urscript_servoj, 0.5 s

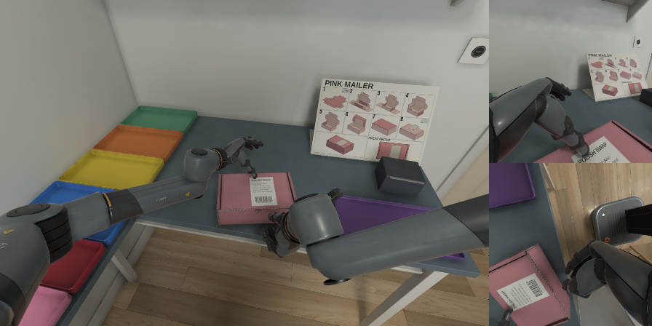R joints 93 56 -114 133 45 -47 -100, 486 -10 888, 71 52 -48, -38 -28 -88, 10, tips 17 33 124, 25 60 125, 6 60 125, -14 61 121. L joints 47 47 -66 76 -15 -3 127, 720 63 898, 26 -67 -69, -94 -1 -34, 96, tips 16 11 122, 29 -105 124, 6 -105 125, -18 -105 121. Torso joints 634. Base. Head 9 41. Camera 133 13 1397, 74 11 -66, 15 -99 0
servoj([1.6318, 0.9779, -1.9897, 2.3279, 0.7773, -0.8160, -1.7499]) # right
rq_move(227) # right
set_thumb([0.017, 0.033, 0.124]) # right
set_index([0.025, 0.060, 0.125]) # right
set_middle([0.006, 0.060, 0.125]) # right
set_ring([-0.014, 0.061, 0.121]) # right
servoj([0.8268, 0.8148, -1.1599, 1.3240, -0.2570, -0.0546, 2.2166]) # left
rq_move(0) # left
set_thumb([0.016, 0.011, 0.122]) # left
set_index([0.029, -0.105, 0.124]) # left
set_middle([0.006, -0.105, 0.125]) # left
set_ring([-0.018, -0.105, 0.121]) # left
set_torso([0.634])
set_base([0.000, 0.000, 0.0000])
set_head([0.1503, 0.7203])

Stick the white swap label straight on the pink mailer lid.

servoj([1.6314, 0.9768, -1.9897, 2.3253, 0.7790, -0.8148, -1.7512]) # right
set_index([0.025, 0.059, 0.124]) # right
set_ring([-0.014, 0.060, 0.120]) # right
servoj([0.7783, 0.7950, -1.1144, 1.2922, -0.2720, -0.0198, 2.1816]) # left
rq_move(1) # left
set_thumb([0.016, 0.012, 0.122]) # left
set_ring([-0.017, -0.105, 0.121]) # left
set_base([0.000, 0.000, 0.0001])
set_head([0.1514, 0.7205])
